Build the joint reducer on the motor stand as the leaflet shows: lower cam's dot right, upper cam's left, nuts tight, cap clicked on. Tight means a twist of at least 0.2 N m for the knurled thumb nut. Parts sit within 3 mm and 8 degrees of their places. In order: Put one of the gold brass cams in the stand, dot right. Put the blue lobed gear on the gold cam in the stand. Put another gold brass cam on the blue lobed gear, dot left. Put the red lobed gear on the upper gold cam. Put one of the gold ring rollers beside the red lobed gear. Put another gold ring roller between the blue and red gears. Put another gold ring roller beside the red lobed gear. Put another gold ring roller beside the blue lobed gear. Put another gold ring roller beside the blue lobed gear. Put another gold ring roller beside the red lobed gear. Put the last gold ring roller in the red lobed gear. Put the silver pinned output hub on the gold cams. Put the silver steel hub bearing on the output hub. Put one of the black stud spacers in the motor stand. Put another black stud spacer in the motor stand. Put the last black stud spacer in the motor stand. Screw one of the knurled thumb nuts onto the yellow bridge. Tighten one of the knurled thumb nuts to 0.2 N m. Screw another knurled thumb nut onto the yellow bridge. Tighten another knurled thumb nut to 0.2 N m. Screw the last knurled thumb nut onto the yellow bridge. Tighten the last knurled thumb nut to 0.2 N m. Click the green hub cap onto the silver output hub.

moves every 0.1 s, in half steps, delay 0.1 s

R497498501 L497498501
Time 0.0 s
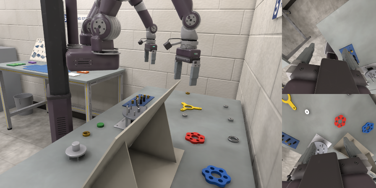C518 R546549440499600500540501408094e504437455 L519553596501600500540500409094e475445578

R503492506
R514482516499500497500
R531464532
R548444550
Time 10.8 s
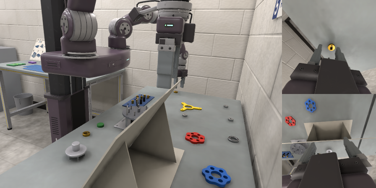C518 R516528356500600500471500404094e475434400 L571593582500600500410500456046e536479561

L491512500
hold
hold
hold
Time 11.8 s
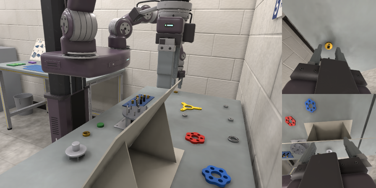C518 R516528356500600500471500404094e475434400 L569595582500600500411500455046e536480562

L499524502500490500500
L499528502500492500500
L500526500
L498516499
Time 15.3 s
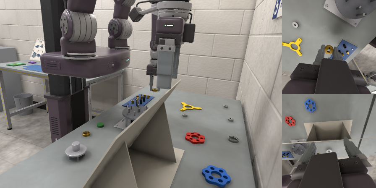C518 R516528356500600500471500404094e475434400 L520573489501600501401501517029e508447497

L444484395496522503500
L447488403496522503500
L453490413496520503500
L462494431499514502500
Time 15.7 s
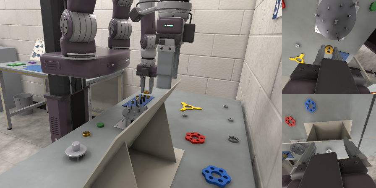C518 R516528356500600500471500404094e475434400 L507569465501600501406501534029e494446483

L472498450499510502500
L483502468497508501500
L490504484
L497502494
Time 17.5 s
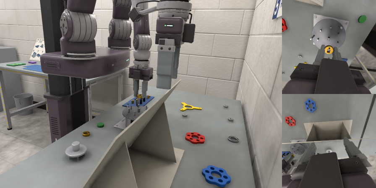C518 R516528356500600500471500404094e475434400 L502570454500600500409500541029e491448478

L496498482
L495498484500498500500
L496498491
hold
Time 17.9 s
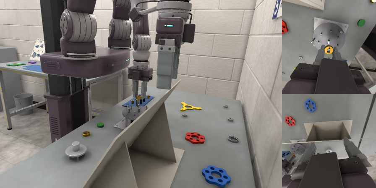C518 R516528356500600500471500404094e475434400 L501570450500600501408500540029e491449476

L499498502
hold
hold
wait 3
L498520504
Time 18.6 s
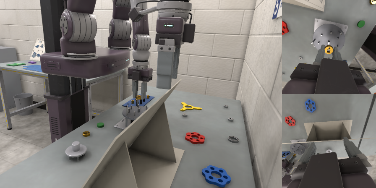C518 R516528356500600500471500404094e475434400 L501570450500600501408500540029e491449476

L499542502499498502500
L500550500497496501500
L499546502
L498536504
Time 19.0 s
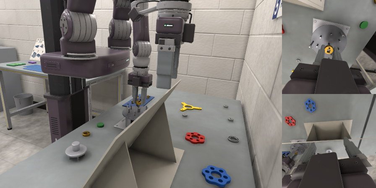C518 R516528356500600500471500404094e475434400 L501579450499600500408499538029e493457471

L498524504
L499518502
L499516502
L499512502
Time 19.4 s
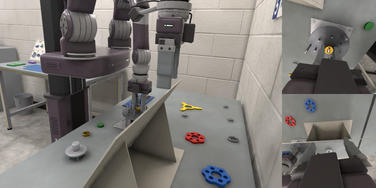C518 R516528356500600500471500404094e475434400 L501584450500600500408500538029e494461469

L499508502
hold
hold
L499500502500500500511
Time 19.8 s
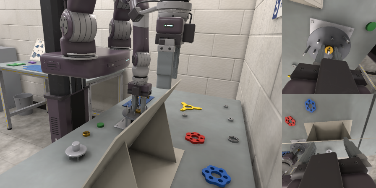C518 R516528356500600500471500404094e475434400 L501587450500600500408500538029e494462468

hold
hold
hold
hold
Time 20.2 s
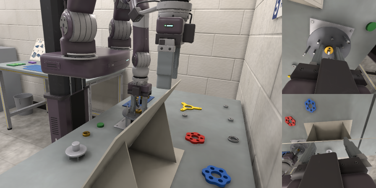C518 R516528356500600500471500404094e475434400 L501587450500600500408500538040e494463468

hold
R512498508500496500500 L498482504
R529500513500492500500 L500460504
R555506520500486500500 L504434513500496500500
R578516527500480500500 L508418529500492500500
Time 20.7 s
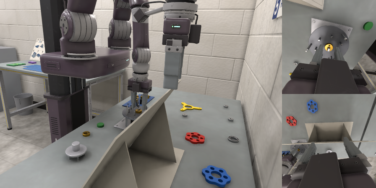C518 R522529358500600500476500403094e479436400 L501578451500600500407500537040e493455473

R590534531500476500500 L521420556500484500500
R592550532499474497500 L533434585502476501500
R586564529499476497500 L537456603502472501500
R575576525499480497500 L540472611503470499500
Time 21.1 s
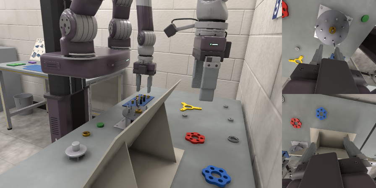C518 R542540364499600500495500400094e493447398 L508564467500600499402500522040e495442489

R563588521499482497500 L540484613503468499500
R552594518499484497500 L540494613503466499500
R540594514499488497500 L542500614503466499500
R533594510499492497500 L542504614503468499500
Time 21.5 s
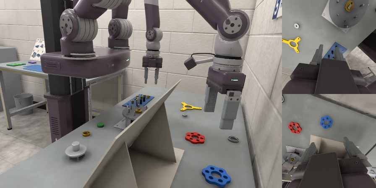C518 R554560367499600500506500400094e505463397 L518562491500600498400500497040e501439504

R525602508499494497500 L541508616503468499500
R519608507499494497500 L542512614503468499500
R512606504 L542516614504468500500
R506598501 L540518613504468500500
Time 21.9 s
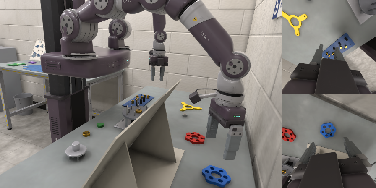C518 R558583369499600500510500401094e512482395 L528565515499600498404499473040e509441519

R504572502 L540518609504468497500
R499544502 L536518600504472497500
R498518499 L525514574504480500500
R498504499 L512510547504486500500
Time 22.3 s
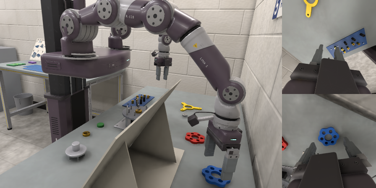C518 R559595369500600500510500400094e513491394 L536569535499600499411499455040e515445532

L506504523
hold
hold
hold
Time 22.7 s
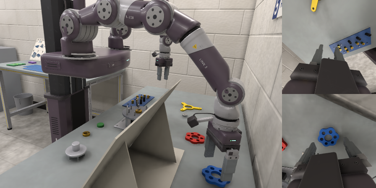C518 R559595369500600500510500400094e513491395 L537570538500600500412500452040e516446533

hold
hold
hold
R498498499 L498498499
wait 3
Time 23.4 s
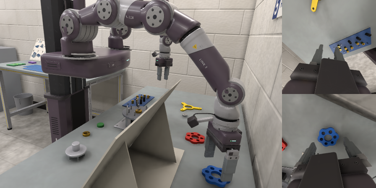C518 R559595369500600500510500400094e513491394 L537569538500600500412500452040e516446533

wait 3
R496516503
R495534504
R496538503
R497532501
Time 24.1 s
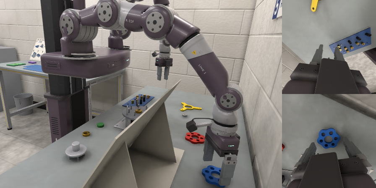C518 R559601369500600500510500400094e513496394 L537569538500600500412500452040e516446533

R497518501
hold
hold
R498498499500500500460
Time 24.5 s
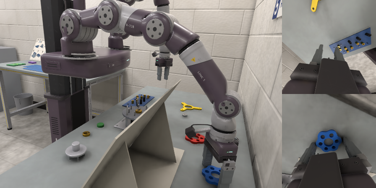C518 R558603369500600500510500400094e513498394 L537569538500600500412500452040e516446533

R498498499500500500460
R497498501501500498460
R497498501501500498490
R497498501500500500490
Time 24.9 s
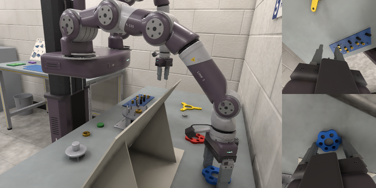C518 R558603369500600500510500400081e513498394 L537569538500600500412500452040e516446533

R499498502500500500490
R500498500
hold
hold
R497498501
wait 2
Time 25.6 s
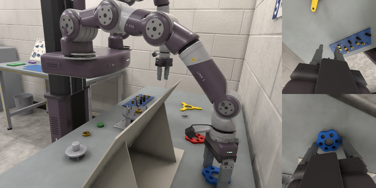C518 R558603369500600500510500401081e513498394 L537569538500600500412500452040e516446533

R501488507
R505478521
R515470544
R525466569500498500500 L497500501
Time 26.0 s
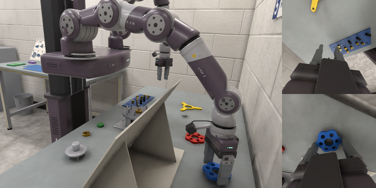C518 R560600372501600500510500400081e514496395 L537569538500600500412500452040e516446533

R528458584500496500500
R528452593500492500500
R525448599502488501500
R520446600502486501500
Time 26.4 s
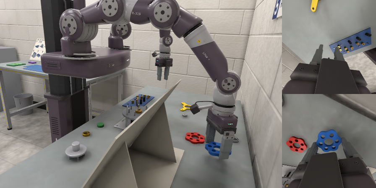C518 R567590394500600499516499401081e518485409 L537570538500600500412500452040e516446533

R515444598502482501500
R508440597502478501500
R500434597502474501500
R491430596502468501500
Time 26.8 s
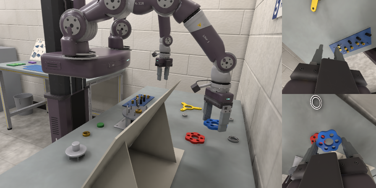C518 R570577415501600500531499405081e517473422 L537570538500600500412500452040e516446533

R478428595502460501500
R466426591500456500500
R451424585500452500500
R436426575501448503500
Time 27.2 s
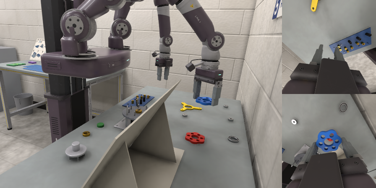C518 R564561435502600499560499420081e510457434 L537570538500600500412500452040e516446533

R421432565501448503500
R409438554501450503500
R397448539501454503500
R389460528501460503500
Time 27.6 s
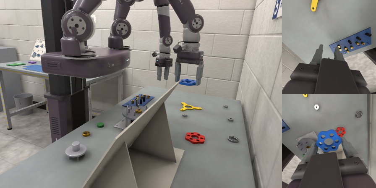C518 R545548448502600500585499447081e495441440 L537570538500600500412500452040e516446533

R381476517501472503500
R376494508500484504500
R380520501
R388544494
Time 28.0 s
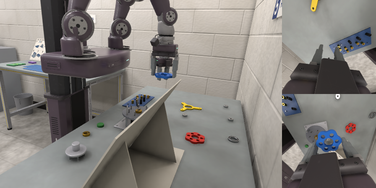C518 R519547451501600500591499460081e480433441 L537570538500600500412500452040e516446533

R404568489
R422586489
R445594489
R466592491
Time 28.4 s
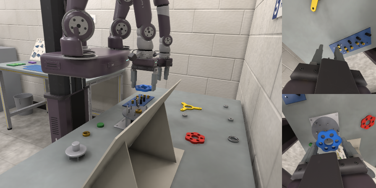C518 R502565449499600500592500460081e485440444 L537570538500600500412500452040e516446533

R482576495501500498500
R492556498
R494536499
R496522498
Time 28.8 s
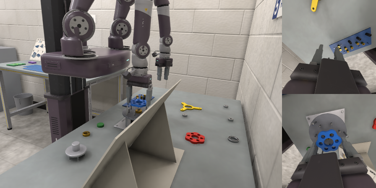C518 R500578448500600500592500460081e493450446 L537570538500600500412500452040e516446533

hold
R498500499
hold
hold
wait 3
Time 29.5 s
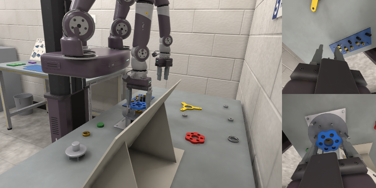C518 R500580448500600500592500460081e495453447 L537570538500600500412500452040e516446533

hold
hold
R499500497
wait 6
R496504503
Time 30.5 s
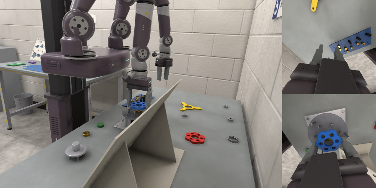C518 R500580448500600500592500460081e495453447 L537570538500600500412500452040e516446533

R495510504
R496514503
R498518499
R498520499
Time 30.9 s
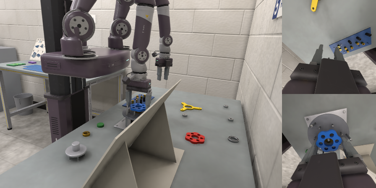C518 R500584449500600500592500460081e497456448 L537570538500600500412500452040e516446533

R498520499
R498514499
R496508498
R496504498
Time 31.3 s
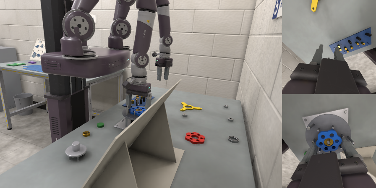C518 R500587449500600500592500460081e499460449 L537570538500600500412500452040e516446533

hold
hold
R496500498500500500510
R496500498500500500505
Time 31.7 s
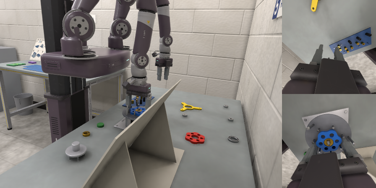C518 R500587449500600500591500460091e499460449 L537570538500600500412500452040e516446533

hold
hold
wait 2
R498496499
R498480499
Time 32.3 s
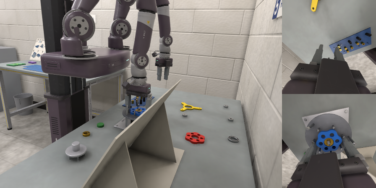C518 R500587449500600500592500460086e499460449 L537570538500600500412500452040e516446533

R498460499
R496434498
R496418498
R496430498
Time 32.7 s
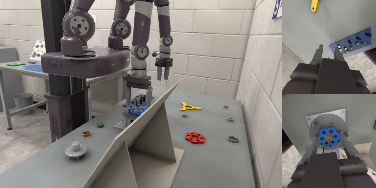C518 R500577449500600500592500460086e494452447 L537570538500600500412500452040e516446533

R496450498
R498474499
R500492500
hold
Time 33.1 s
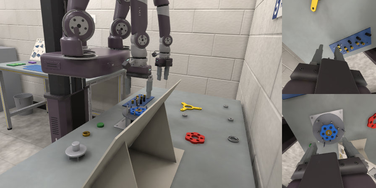C518 R500568449500600500592500460086e486441445 L537570538500600500412500452040e516446533

hold
hold
B496506508
B488517523
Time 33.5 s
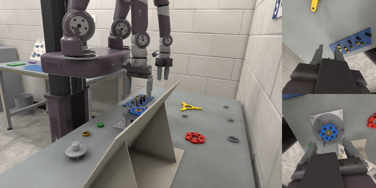C518 R500568449500600500592500461086e486441446 L537570539500600501413500451040e515446535

B480528538
B473537551
B468544561
B465547566
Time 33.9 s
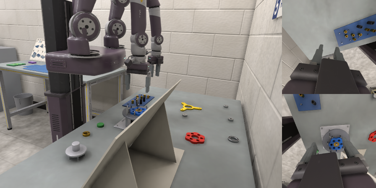C518 R498568472500600500596500472086e485441462 L523570565500600500419500441040e505446554

B465547566
B467545562
B471539555
B477531544
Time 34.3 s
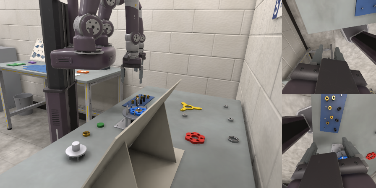C518 R488568510500600500600500493086e477441500 L493570606500600500434500425040e475446594

B485521529
B494510513
hold
hold
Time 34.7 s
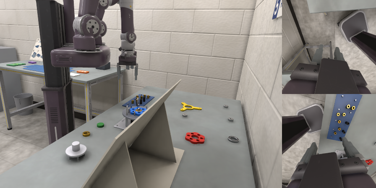C518 R484568518500600500600500499086e474441509 L484570615500600500438500422040e467446602

hold
hold
hold
hold
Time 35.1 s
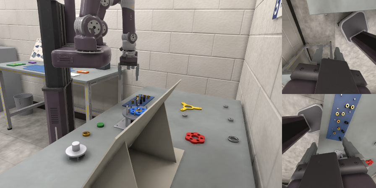C518 R485568518500600500600500498086e474441509 L485570615500600500438500422040e467446602

hold
hold
R506494485500502500500
R516488470500506500460
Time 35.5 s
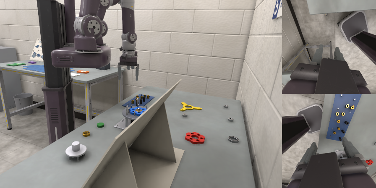C518 R485567517500600500600500498086e474441508 L485570615500600500438500422040e467446602

R529486443500512500500
R541488416500516500500
R544492397500520500500
R543496387498524499500
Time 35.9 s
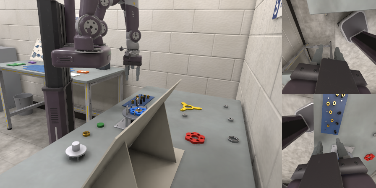C518 R492565504500600501599500489046e477439499 L485570615500600500438500422040e467446602

R536498383498526499500
R526502381498526499500
R514504377496528498500
R497508375496530500500
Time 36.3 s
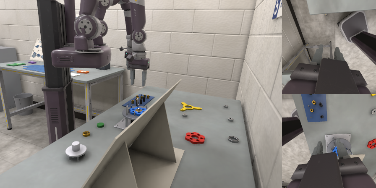C518 R499565479500600502595501470046e482439481 L485570615500600500438500422040e467446602

R481510380497530501500
R466514383497530501500
R446518391496532500500
R433522400496530500500
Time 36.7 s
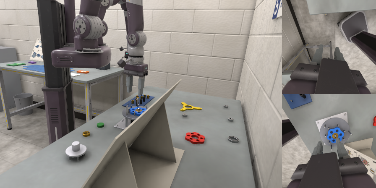C518 R493569451500600501584501446046e479443458 L485570614500600500438500422040e467446602

R421524409497528501500
R413526419497528501500
R407530432498526499500
R403534439500524500500
